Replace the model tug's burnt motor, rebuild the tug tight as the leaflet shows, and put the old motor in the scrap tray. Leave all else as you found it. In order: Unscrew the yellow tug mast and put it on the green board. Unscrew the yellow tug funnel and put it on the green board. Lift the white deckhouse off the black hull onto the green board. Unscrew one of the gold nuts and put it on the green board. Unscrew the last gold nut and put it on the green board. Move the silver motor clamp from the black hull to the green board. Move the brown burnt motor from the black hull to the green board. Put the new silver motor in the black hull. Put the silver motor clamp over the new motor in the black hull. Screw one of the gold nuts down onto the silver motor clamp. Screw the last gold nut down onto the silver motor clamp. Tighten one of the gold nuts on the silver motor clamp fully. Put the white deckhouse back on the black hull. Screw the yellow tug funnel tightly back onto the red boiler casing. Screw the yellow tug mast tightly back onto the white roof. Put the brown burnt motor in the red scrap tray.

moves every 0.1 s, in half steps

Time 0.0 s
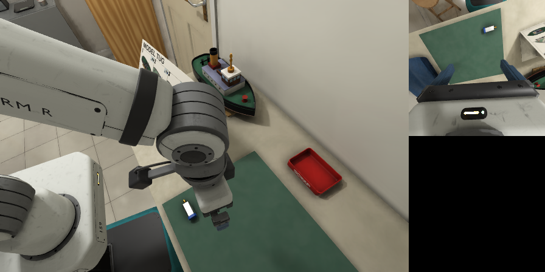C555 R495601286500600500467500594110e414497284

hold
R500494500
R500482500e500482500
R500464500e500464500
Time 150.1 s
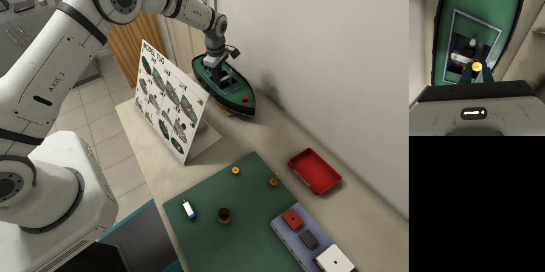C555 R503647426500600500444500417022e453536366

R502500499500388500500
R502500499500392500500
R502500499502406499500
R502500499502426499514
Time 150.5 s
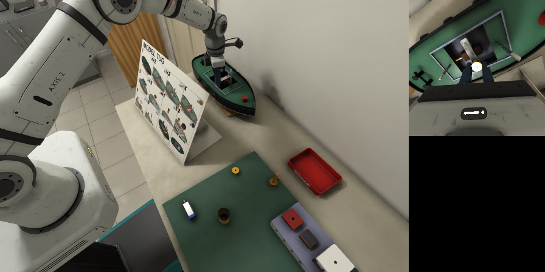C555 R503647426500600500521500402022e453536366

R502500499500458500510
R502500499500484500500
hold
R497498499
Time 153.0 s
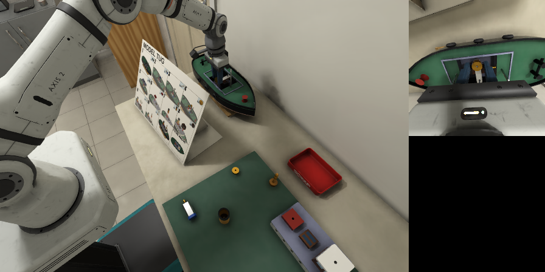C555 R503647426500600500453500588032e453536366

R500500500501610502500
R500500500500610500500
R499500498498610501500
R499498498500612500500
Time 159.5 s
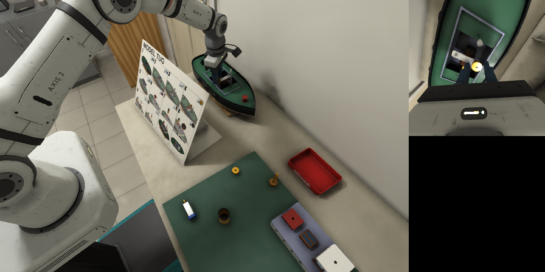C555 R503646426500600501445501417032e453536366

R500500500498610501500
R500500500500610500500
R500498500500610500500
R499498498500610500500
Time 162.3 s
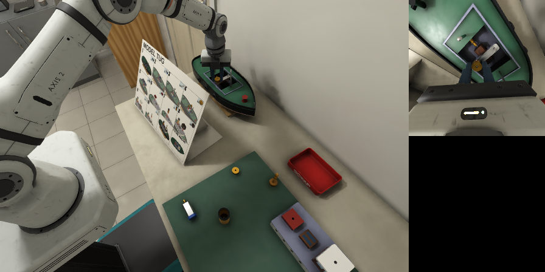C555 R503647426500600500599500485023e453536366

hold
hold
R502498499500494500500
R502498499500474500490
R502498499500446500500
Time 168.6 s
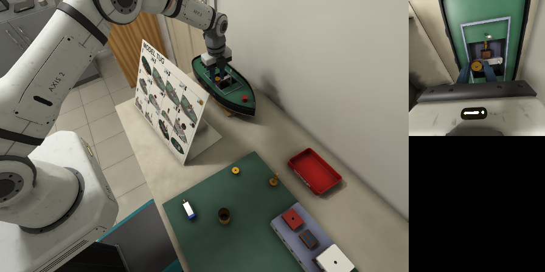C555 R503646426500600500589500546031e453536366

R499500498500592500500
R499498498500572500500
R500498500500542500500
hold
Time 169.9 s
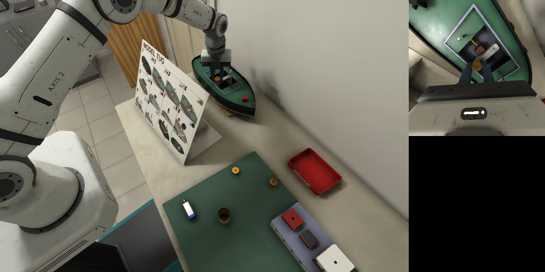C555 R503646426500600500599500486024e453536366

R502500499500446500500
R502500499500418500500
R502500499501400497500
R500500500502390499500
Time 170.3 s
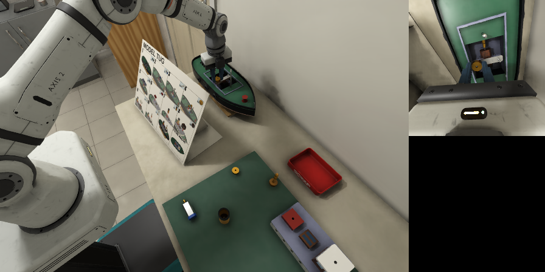C555 R503646426500600500589500546024e453536366

R500500500502388499500
R500500500502390499500
R500500500502390499500
R500500500502390499500
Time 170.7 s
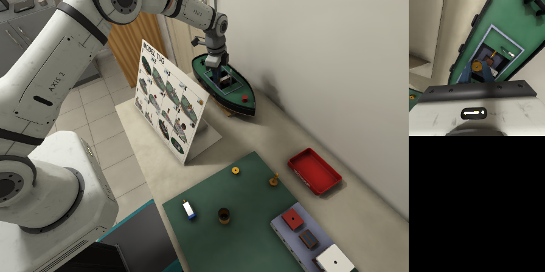C555 R503646426499600500530500595024e453536366

R500500500502388499500
R500500500502388499500
R500500500502390499500
R500500500502390499500
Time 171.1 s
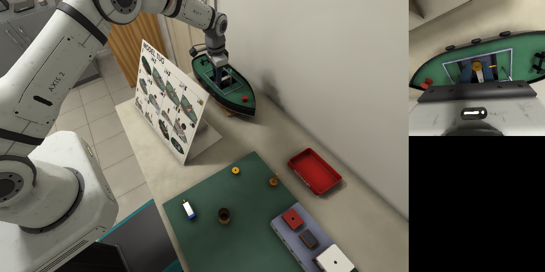C555 R503646426500600500462500593024e453536366

R500500500502390499500
R500500500503390501500
R500500500503390501500
R502500499501390502500
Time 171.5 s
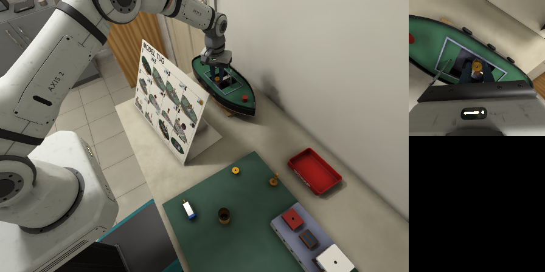C555 R503646426500600500405500530024e453536366

R502500499500390500500
R502500499500388500500
R502500499500388500500
R502500499502390499500
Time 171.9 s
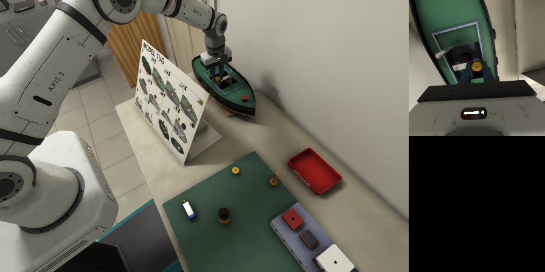C555 R503646426500600500412500453024e453536366

R502500499502390499500
R502500499500390500500
R502500499500390500500
R502500499502390499500
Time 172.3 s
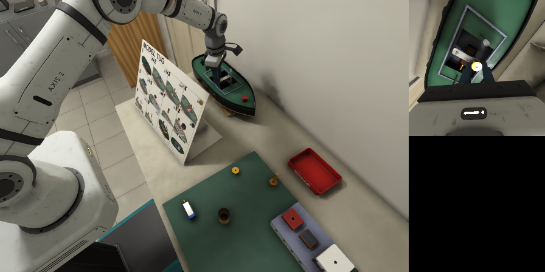C555 R503646426500600500461500408024e453536366

R502500499502392499500
R502500499500406500500
R502500499502426499515
R502500499502458499508
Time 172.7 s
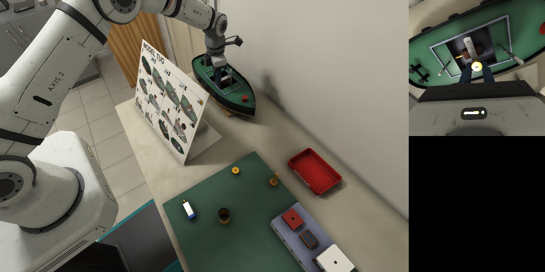C555 R503646426500600500531500405024e453536366

hold
R500500500500498500500
hold
hold
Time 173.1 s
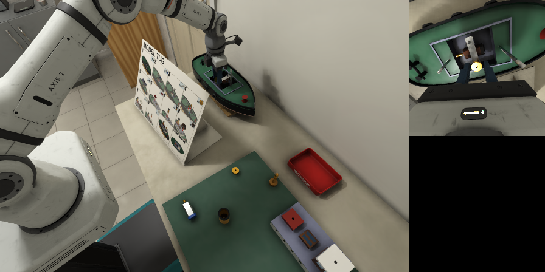C555 R503646426500600500533500406032e453536366

hold
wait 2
R500498500500526500500
R500498500500556500500
R500500500500584500500
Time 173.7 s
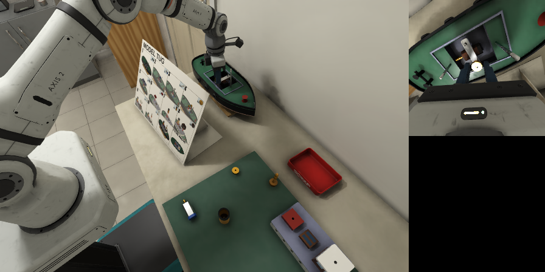C555 R503646426500600500508500400032e453536366

R499500498500600500500
R499500498500608500500
R500498500500610500500
R500500500498610501500
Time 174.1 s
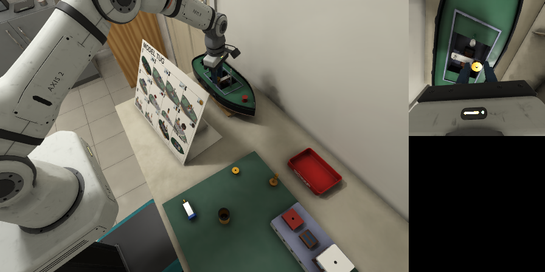C555 R503646426500600501437500423032e453536366

R500500500498610501500
R500500500500610500500
R500498500500610500500
R500498500500610500500
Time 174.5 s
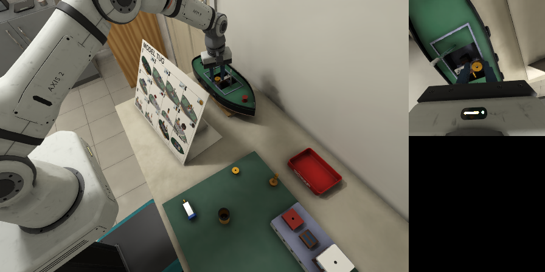C555 R503646426500600500401500490032e453536366

R500500500500610500500
R500500500500610500500
R499500498500612500500
R499500498498612501500
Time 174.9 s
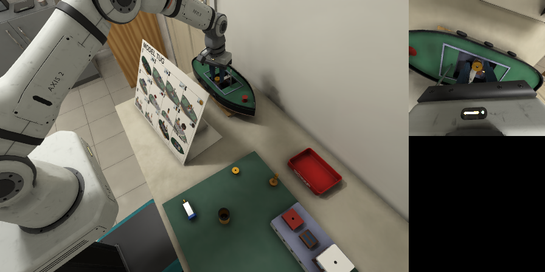C555 R503646426500600500423500564032e453536366

R500498500501610502500
R500498500500610500500
R500498500500610500500
R498500501500610500500
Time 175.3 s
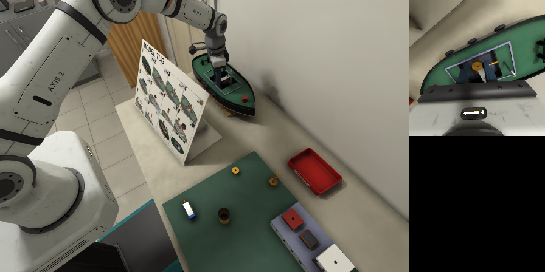C555 R503646426500600500490500600032e453536366

R500500500500610500500
R500500500500610500500
R500500500500610500500
R500500500500610500500
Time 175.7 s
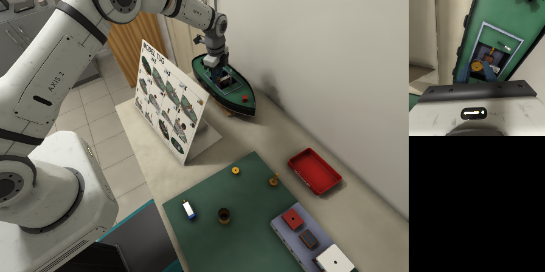C555 R503646426500600500564500577032e453536366

R500498500500610500500
R500498500500612500500
R499500498500608500500
R499500498500592500500
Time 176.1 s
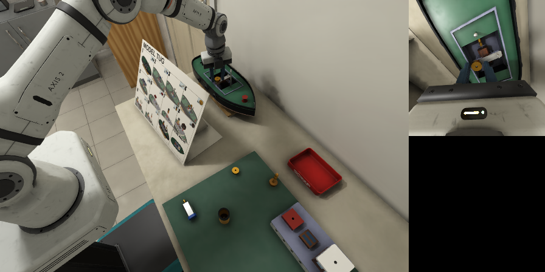C555 R503646426500600500599500511032e453536366

R500500500500572500500
R500498500500542500500
R500500500500516500500
hold
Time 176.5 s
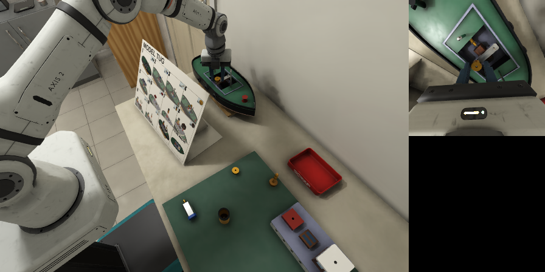C555 R503646426500600500599500485032e453536366

R500500500500500500485
hold
hold
hold
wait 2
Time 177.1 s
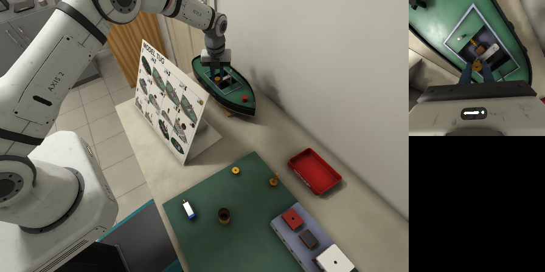C555 R503646426500600500599500485023e453536366

hold
hold
R500498500500496500500
R500498500500474500490
R500498500500446500500
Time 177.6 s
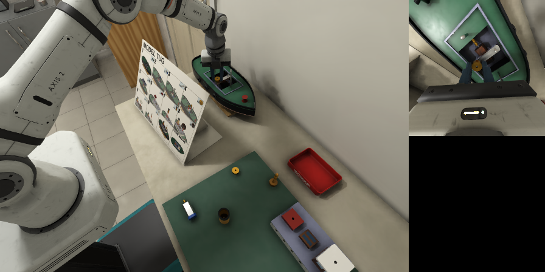C555 R503646426500600500600500492023e453536366

R500498500500418500500
R500498500502400499500
R500498500502392499500
R500498500500390500500
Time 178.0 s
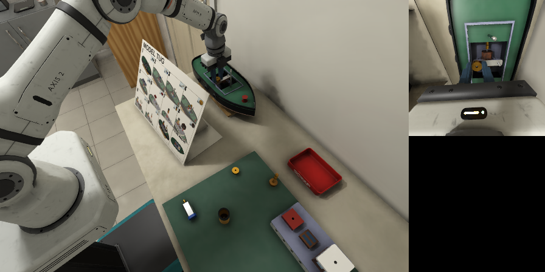C555 R503646426500600500578500562023e453536366

R500498500500390500500
R500498500500390500500
R500498500500390500500
R500498500500388500500
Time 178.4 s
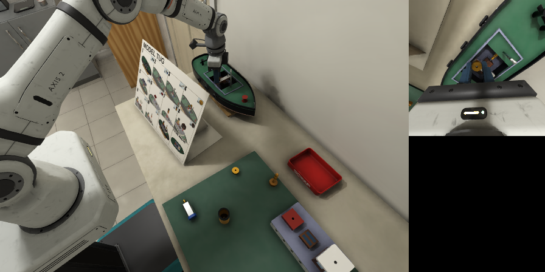C555 R503646426500600500521500598023e453536366

R500498500502388499500
R500498500502390499500
R500498500500390500500
R500498500500390500500
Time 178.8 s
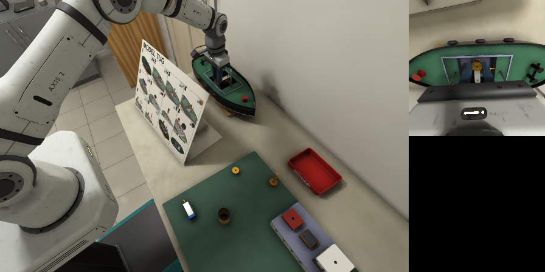C555 R503646426500600500437500578023e453536366

R500498500502390499500
R500498500502390499500
R501498497500390500500
R501498497500388500500
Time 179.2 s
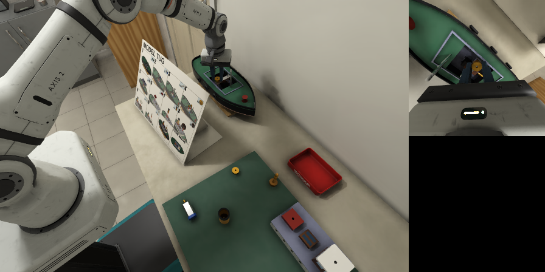C555 R503646426500600500401500511023e453536366

R501498497500388500500
R501498497500390500500
R502498499500390500500
R500498500502390499500
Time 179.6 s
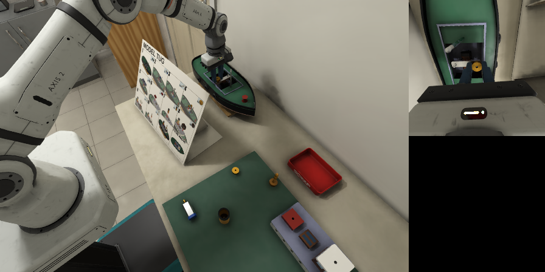C555 R503646426500600500417500445022e453536366

R500498500502390499500
R500498500500390500500
R500498500500388500500
R500498500502392499500
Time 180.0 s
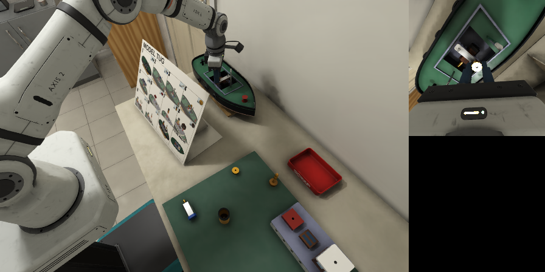C555 R503646426500600500490500400022e453536366

R500498500502408499500
R500498500502428499500
R499496498500458500500
R499494498500484500500
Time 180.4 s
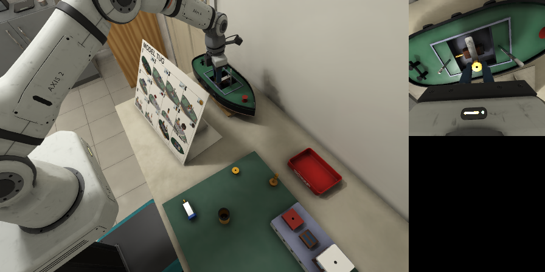C555 R503646426500600500532500405022e453536366

hold
hold
hold
R500486500
R499468498
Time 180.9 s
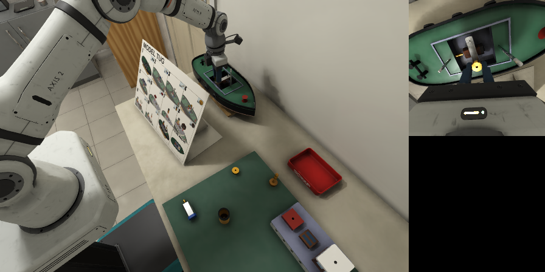C555 R503645426500600500533500406022e453535366

R503446490500506500500
R507434478500514500500
R516440451500532500500
R523456425498548501500
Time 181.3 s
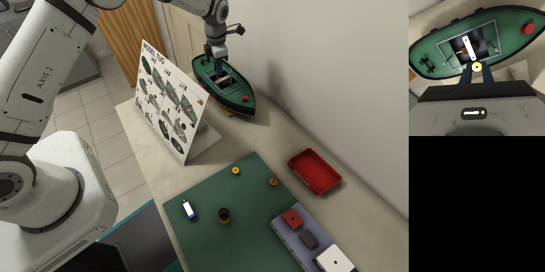C555 R504634423500600501526501404022e452526361

R531478407498562501500
R535494401500568500500
R533510397500570500500
R533516395498568501500
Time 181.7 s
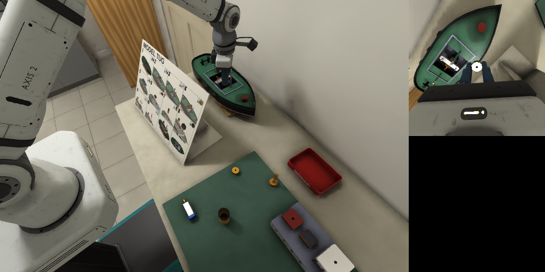C555 R510631404500600501482501402022e455517350

R533520395498568501500
R534520399498568501500
R533522397500568500500
R533522397500568500500
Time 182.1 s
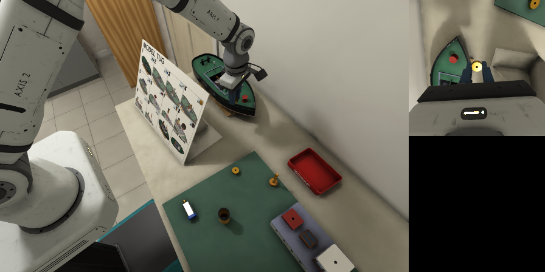C555 R518635380500600501433500426022e460515340

R533524397498568501500
R534524399498568501500
R532530400498568501500
R531536402499566498500
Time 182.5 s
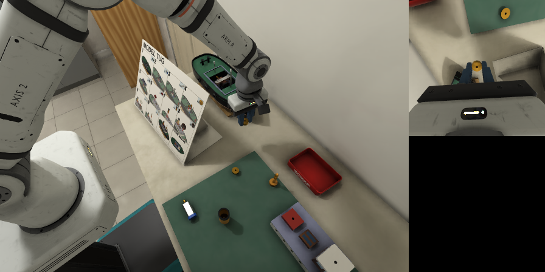C555 R525641359499600501406500466022e466515330

R529548408499562498500
R528558416498556501500
R524574433498544501500
R516582453500532500500
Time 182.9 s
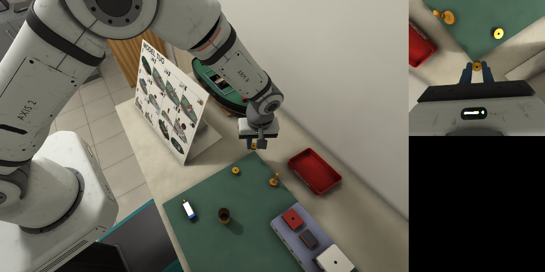C555 R530653342499600500400499505022e474521323

R508574476499518498500
R501556491
R500536500
R500522500
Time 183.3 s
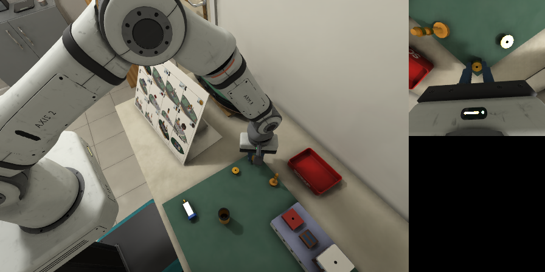C555 R531665338500600500401500514022e480530323

R500510500
hold
hold
R500500500
hold
